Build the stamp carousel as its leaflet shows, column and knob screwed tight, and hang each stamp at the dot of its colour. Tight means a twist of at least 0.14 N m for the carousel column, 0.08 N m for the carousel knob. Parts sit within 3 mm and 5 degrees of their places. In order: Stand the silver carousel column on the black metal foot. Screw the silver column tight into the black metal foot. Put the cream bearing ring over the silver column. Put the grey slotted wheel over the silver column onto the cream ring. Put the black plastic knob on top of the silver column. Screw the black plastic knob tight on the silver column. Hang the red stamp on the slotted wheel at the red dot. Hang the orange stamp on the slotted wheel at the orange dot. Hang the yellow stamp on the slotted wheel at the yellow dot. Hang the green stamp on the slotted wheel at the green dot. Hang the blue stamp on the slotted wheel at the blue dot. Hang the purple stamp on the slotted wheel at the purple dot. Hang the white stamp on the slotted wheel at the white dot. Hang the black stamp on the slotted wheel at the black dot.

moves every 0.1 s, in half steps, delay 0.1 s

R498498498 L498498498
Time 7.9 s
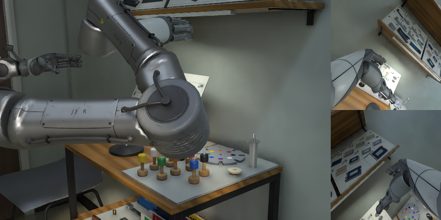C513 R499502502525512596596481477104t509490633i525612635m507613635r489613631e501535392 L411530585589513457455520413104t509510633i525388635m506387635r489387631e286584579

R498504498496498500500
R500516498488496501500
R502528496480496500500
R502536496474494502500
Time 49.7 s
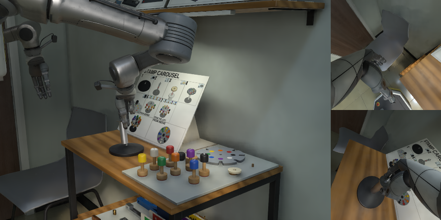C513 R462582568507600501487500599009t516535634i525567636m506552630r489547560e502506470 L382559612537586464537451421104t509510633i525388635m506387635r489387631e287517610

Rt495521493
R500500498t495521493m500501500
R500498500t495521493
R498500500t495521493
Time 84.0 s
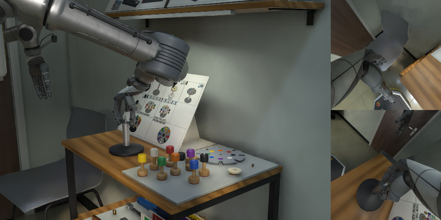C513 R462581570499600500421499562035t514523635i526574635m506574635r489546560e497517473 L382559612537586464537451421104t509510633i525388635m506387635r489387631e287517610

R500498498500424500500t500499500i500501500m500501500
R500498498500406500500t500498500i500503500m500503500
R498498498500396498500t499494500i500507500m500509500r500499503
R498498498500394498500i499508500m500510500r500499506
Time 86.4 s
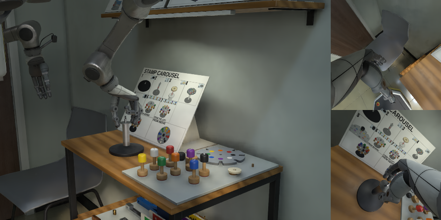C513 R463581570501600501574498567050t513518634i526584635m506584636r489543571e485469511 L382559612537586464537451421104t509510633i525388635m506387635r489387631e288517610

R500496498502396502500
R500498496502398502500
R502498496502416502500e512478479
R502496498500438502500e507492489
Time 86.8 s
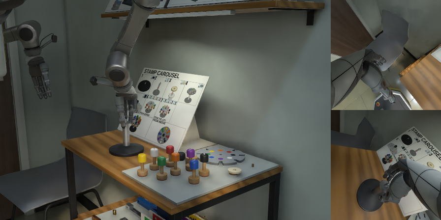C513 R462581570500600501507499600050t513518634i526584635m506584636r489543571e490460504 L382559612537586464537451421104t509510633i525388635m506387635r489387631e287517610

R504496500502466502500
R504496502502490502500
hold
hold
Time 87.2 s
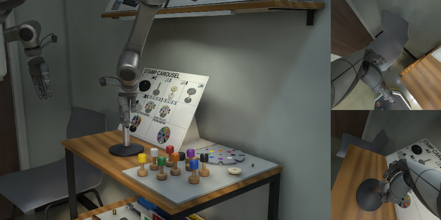C513 R462580570500600501485499599050t513518634i526584635m506584636r489543571e491459502 L382559612537586464537451421104t509510633i525388635m506387635r489387631e287517610

R498498498500504500500t500502500i500498500m500498500
R500498498500508500500t501506500i500495500m500494500
R500498498502510500500t501509500i500492500m500491500
R500498498502514500500t502510500i500490500m500494500
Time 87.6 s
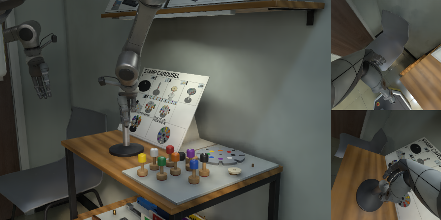C513 R462580570499600501489499599044t514521634i526581635m506580636r489543571e491459502 L382559612537586464537451421104t509510633i525388635m506387635r489387631e287517610

R500500498500530500500t500500499i500495500m500494500
R498500498500550500500t500502499m500499499
R498498500500576500500t501507499m500498499r500500499e513554489
R498498498500596500500t501513498i499497499m500496498r500500497
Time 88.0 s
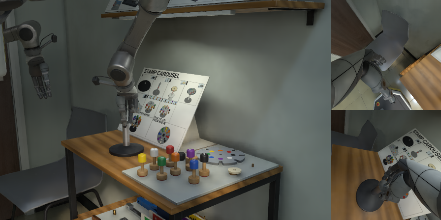C513 R463580570500600501518499598036t514522634i526574635m506574635r489543571e494465498 L382559612537586464537451421104t509510633i525388635m506387635r489387631e287517610

R498498498502604500500t501517496i499495498m500494498e481556532
R498498500502606498500t501516497r500500497
R498500502500606498500t501516497i499494499m500494499r500500497
R498500502500606498500t501516497r500500497
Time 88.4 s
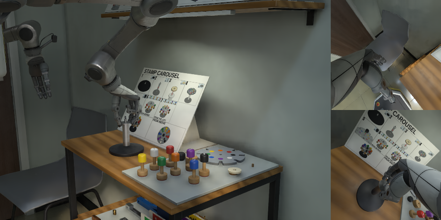C513 R463580569500600502581499559033t514524634i526574635m506573635r489543568e492476503 L382559612537586464537451421104t509510633i525388635m506387635r489387631e287517610

R498498502500606498500t501516496r500500497
R498498502500606498500t501516497m500494498r500501497
R498500502500604500500t501516497r500501497
R498498502500606500500t501515497r500501497
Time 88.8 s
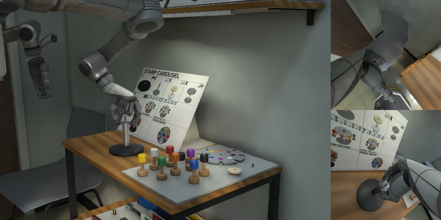C513 R463580569501600501599499485033t514525634i525574635m506574635r489544564e483488512 L382559612537586464537451421104t509510633i525388635m506387635r489387631e288517610

R498500500500606500500t501515497m500493497e457546528
R500500500500606500500t500514497m500492497r500501498e457522534
R500498502500604500500t500514497i499493498
R500498502500604500500t500513497r500502499e470518519
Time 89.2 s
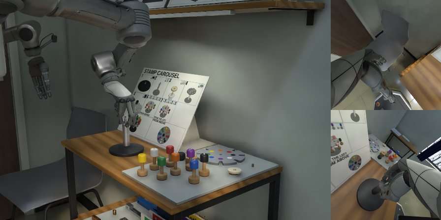C513 R463581568502600500560499420033t515526634i526575635m506575635r489545561e475496518 L382559612537586464537451421104t509510633i525388635m506387635r489387631e288517610

R500498500500606500500t500512497i499491498
R500498500502606500500t500512497
R500498500502606500500t499511497m500490497
R500498498502606500500t499511498
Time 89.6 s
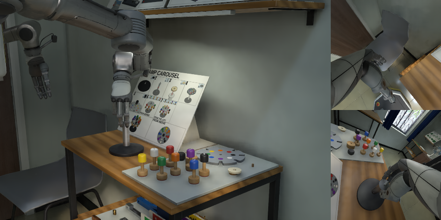C513 R462581568501600499487499401033t515527634i526576635m506575635r489547560e472501518 L382559612537586464537451421104t509510633i525388635m506387635r489387631e288517610

R500498498502606500500t499511498
R500498498502606502500t499512498
R500498498502606502500t499512497
R500498498502606502500t499513497m500492497
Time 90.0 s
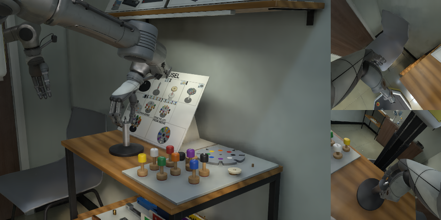C513 R462581569501600499421500439032t515526634i526575635m506574635r489547560e479509509 L382559612537586464537451421104t509510633i525388635m506387635r489387631e287517610

R500498498502606502500t499513497
R500498500502606502500t499513497i499492498
R500498498502606502500t499513497
R500498498504604502500t499513497
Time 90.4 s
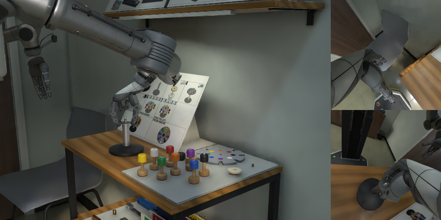C513 R462581569500600498401500512032t514525634i526574635m506573635r489547560e490515490 L382559612537586464537451421104t509510633i525388635m506387635r489387631e287517610

R500498498504588502500t499514497
R500498498504566502500t499514497
R498498500504536502500t499514497
R498498498502512502500t499514497
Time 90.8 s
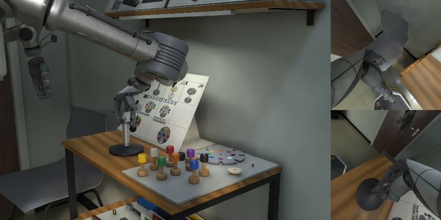C513 R462581570499600500423500564032t514525634i526574635m506573635r489547560e497517474 L382559612537586464537451421104t509510633i525388635m506387635r489387631e287517610

Rt499514497i498494499
Rt499515497m501494498
Rt499511498i499495499m500496499
R500496498502498500500t500504499i500498499m500498499
R500496498500492500500t500499500i501500500m499500500
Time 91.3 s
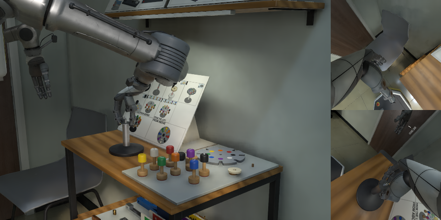C513 R462581570499600500424499566033t514525634i526574635m507573635r489547560e497517472 L382559612537586464537451421104t509510633i525388635m506387635r489387631e287517610

R500498498500472500500m500501500
R500498498500448500500t500499500i500501500
R498498498500424500500t500499500m500501500
R498498498500406500500t500497500i500503500m500503500
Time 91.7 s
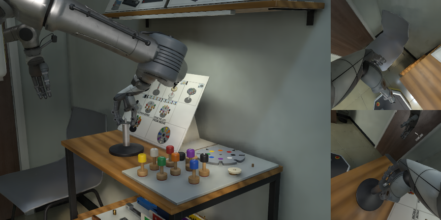C513 R462581570499600500409499542036t514523634i527576635m506574635r489547560e494517480 L382559612537586464537451421104t509510633i525388635m506387635r489387631e287517610

R498498498500396500500t499494500i499507500m500509500r500499503
R498498498498394498500t499495500i499508500r500497506
R498496498498394498500i499505500r500497507
R500496498498394498500m501502500r500498507
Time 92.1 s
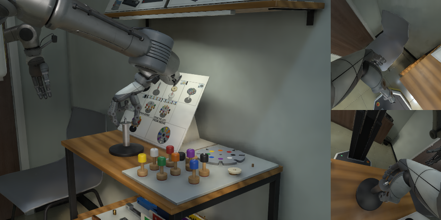C513 R462581569499600500403499477048t513518634i526582635m506582635r489545563e487514496 L382559612537586464537451421104t509510633i525388635m506387635r489387631e287517610

R500496498498394496500
R498496498498394496500r500500503
R498496496498394496500t500501500r500500502
R500498496498394496500
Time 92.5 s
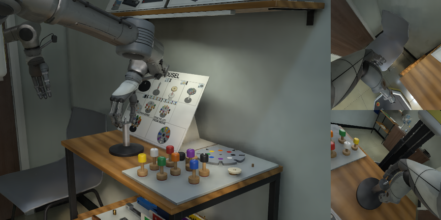C513 R462581569499600500456499410050t513517634i526584635m507584635r489543570e474504516 L382559612537586464537451421104t509510633i525388635m506387635r489387631e288517610

R502498496498394496500
R500498496500394496500
R500498496500394498500
R500496496498394498500
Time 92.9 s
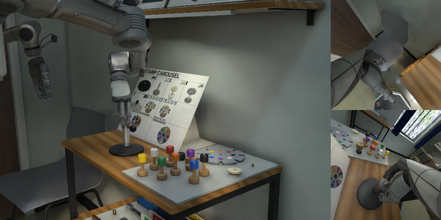C513 R462581569501600500523500403050t513518634i526584635m507584635r489543571e472498519 L382559612537586464537451421104t509510633i525388635m506387635r489387631e288517610

R500496498500396498500
R500498498500396498500
R500498496500396498500
R498496496500396500500
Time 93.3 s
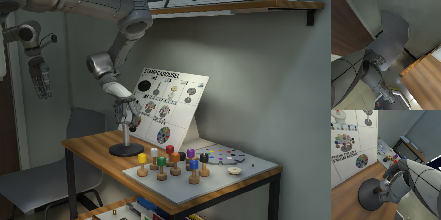C513 R463581569502600501590499457050t513518634i526584635m507584635r489543571e476484519 L382559612537586464537451421104t509510633i525388635m506387635r489387631e288517610

R500496496500396500500
R500496496500396500500
R500496496500396500500
R500498498500396500500
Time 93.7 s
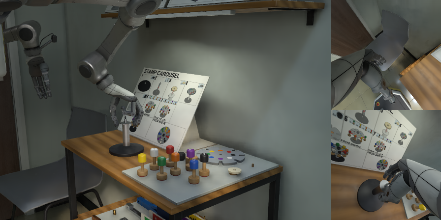C513 R463581570501600501594499534050t513518634i526584635m507584635r489543571e483472513 L382559612537586464537451421104t509510633i525388635m506387635r489387631e288517610

R500498498502396500500
R500496498502396502500
R500496496502398502500
R500498496500400502500e519468470
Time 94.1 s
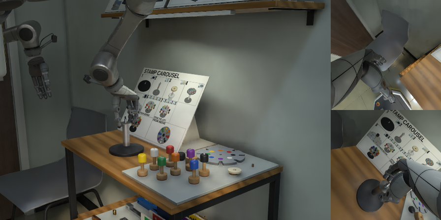C513 R463581570501600501551499586050t513518634i526584635m507584635r489543571e488465507 L382559612537586464537451421104t509510633i525388635m506387635r489387631e287517610

R502498496500416502500e512478479
R502496498502438502500e505488490
R502496500502466502500e500494498
hold
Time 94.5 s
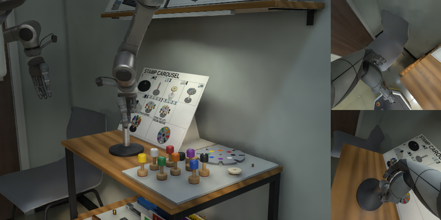C513 R462581570500600501491499600050t513518634i526584635m507584635r489543571e491460502 L382559612537586464537451421104t509510633i525388635m506387635r489387631e287517610

hold
hold
R500498500500504502500t501504500i500496500m500497500
R500498500500506502500t501507500i500493500m500493500
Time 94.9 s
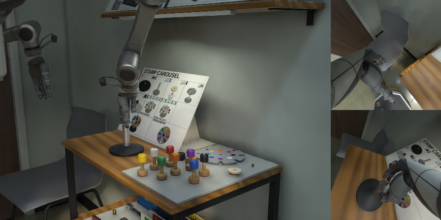C513 R462581570500600501486499599049t513518634i526584635m507584635r489543571e491459502 L382559612537586464537451421104t509510633i525388635m506387635r489387631e287517610

R500498498500510500500t502510500i500490500m500490500
R498498496502514500500t500503500i500499500m500499500
R498498498502530500500t501511498i499497499m500498499r500500498
R498500498500548500500t502522494i499494498m499495497r500500497
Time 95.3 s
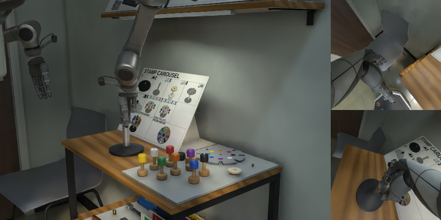C513 R463581570499600501493499600037t514523635i526575636m507576635r489543571e492461501 L382559612537586464537451421104t509510633i525388635m506387635r489387631e287517610

R500500500500572500500t503530491i499488497m499489496r500500497
R498498502500590500500t502528491r500500497e499562510
R498498502502598498500t503531490i499486496m500489497r500500497
R498498504502600498500t503531490r500500497
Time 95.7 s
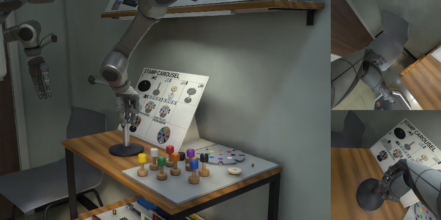C513 R463581569499600501541500591032t515526634i526575635m506574633r489543568e495471498 L382559612537586464537451421104t509510633i525388635m506387635r489387631e287517610

R498498504500602498500t503531490r500500497
R498498504500602498500t503531490i498487497r500501497
R498498504500600498500t503532490r500501497
R500498502500600498500t503531490r500501497
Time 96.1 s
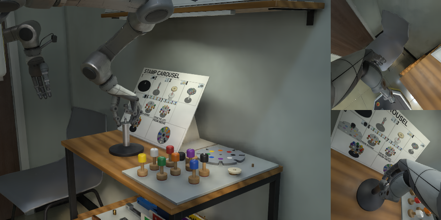C513 R463581569501600501595499531032t514526634i526574635m506573634r489544563e486485509 L382559612537586464537451421104t509510633i525388635m506387635r489387631e287517610

R500500502500600498500t503531489r500501498
R500500502500596498500t503531489i498486496
R500500502500576500500t503531490r500502499
R502500502500552500500t502530490
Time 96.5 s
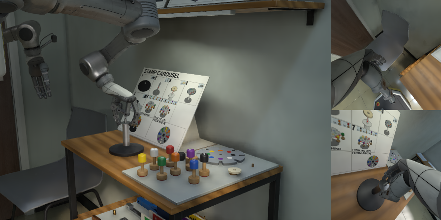C513 R463581568501600500592499462031t515527634i526575635m506574634r489545561e479495515 L382559612537586464537451421104t509510633i525388635m506387635r489387631e288517610

R502498502502542498500t502529491m500488496
R502498502502540498500t502529490e480506516
R502498502500538500500t502529491e480496518
R502498502500538500500t502529491i498484496
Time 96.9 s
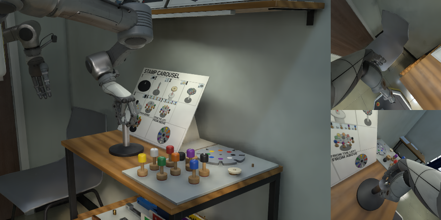C513 R462581568502600500578499438031t515527634i526575635m506574634r489547560e476497516 L382559612537586464537451421104t509510633i525388635m506387635r489387631e288517610

R502498500502538500500t502529491e485498515
R504498500502540498500t502528490
R504496500500540498500t502529490i497484495
R504498500500540500500t502529490
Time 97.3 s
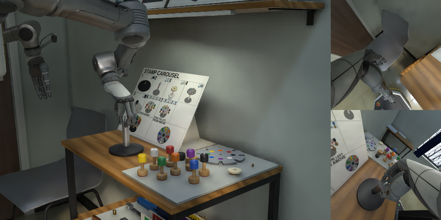C513 R462581568502600499555499416031t515527634i527575635m506574634r489547560e473497519 L382559612537586464537451421104t509510633i525388635m506387635r489387631e288517610

R504498500502540500500t502529490e489508507
R504498498502538500500t502529490e491498509
R502496498500528498500t502529490
R502496498500520498500t502529490
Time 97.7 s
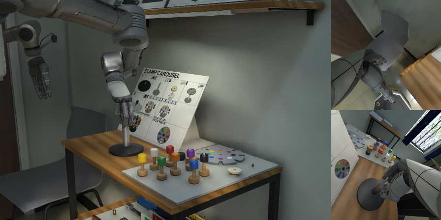C513 R462581569501600499533499406032t515527634i526575635m506575635r489547560e472498519 L382559612537586464537451421104t509510633i525388635m506387635r489387631e288517610

R502498498500516500500t502529490m500487495
R500498496500496500500t502528490
Rt502528490
Rt502529491
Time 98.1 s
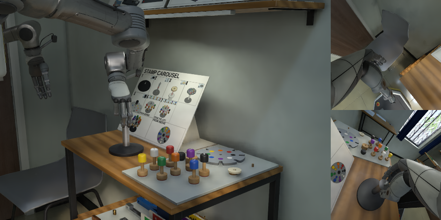C513 R462581568501600499529499404031t515527634i526575635m506574634r489547560e472498520 L382559612537586464537451421104t509510633i525388635m506387635r489387631e288517610

Rt502529491
Rt502529491
Rt501518496i498490498m500492498
Rt500503500i500498500m500499500
Rt500500499i500501500m500501500
R498498496t500500499
Rt500500499i500501500m500501500
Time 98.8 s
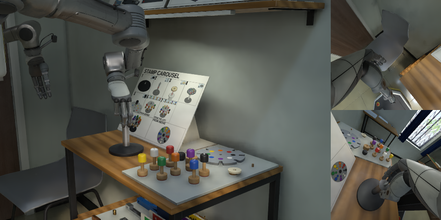C513 R462581568502600499528498404034t514525634i526576635m506575635r489547560e472498520 L382559612537586464537451421104t509510633i525388635m506387635r489387631e288517610

Ri500501500m500501500
Rt500497500i500504500m500504500
Rt499492500i500508500m500508500r500498504
Rt499492500i500506500r500497507
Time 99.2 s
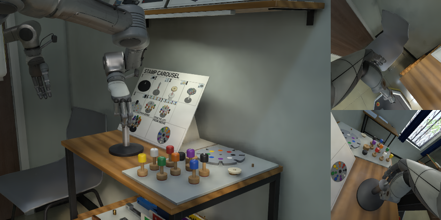C513 R462581568502600499528498404040t514523633i526579635m506578635r489547560e472498520 L382559612537586464537451421104t509510633i525388635m506387635r489387631e288517610

R500498498t499496500m501504500r500497507
Rr500499506
Ri499500500m500500501r500500504
R498486496r500500503
